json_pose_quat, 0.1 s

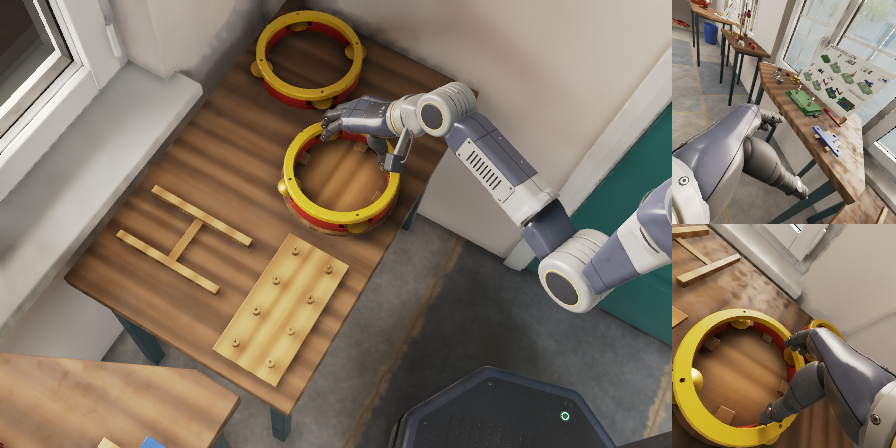R 485 -428 69, 5 -1 -100, 97 -24 5, 96, tips 15 -13 122, 21 105 124, 4 106 125, -13 107 122, -28 102 104. L 385 233 313, 78 -38 -51, -46 -89 -5, 96, tips 15 12 123, 21 -106 124, 4 -106 125, -13 -107 122, -28 -104 102. Base. Camera 425 204 1122, 5 -42 -91, -96 -26 7
{"right": {"position": [0.485, -0.428, 0.069], "rotation": [0.018, 0.787, 0.616, 0.015], "gripper": 0.096, "thumb": [0.015, -0.013, 0.122], "index": [0.021, 0.105, 0.124], "middle": [0.004, 0.106, 0.125], "ring": [-0.013, 0.107, 0.122], "little": [-0.028, 0.102, 0.104]}, "left": {"position": [0.385, 0.233, 0.313], "rotation": [0.098, 0.839, -0.219, 0.488], "gripper": 0.096, "thumb": [0.015, 0.012, 0.123], "index": [0.021, -0.106, 0.124], "middle": [0.004, -0.106, 0.125], "ring": [-0.013, -0.107, 0.122], "little": [-0.028, -0.104, 0.102]}, "base": [0.000, 0.000, 0.000]}

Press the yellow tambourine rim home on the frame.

{"right": {"position": [0.489, -0.431, 0.070], "rotation": [0.004, 0.791, 0.612, 0.002], "thumb": [0.015, -0.013, 0.123], "little": [-0.028, 0.103, 0.102]}}
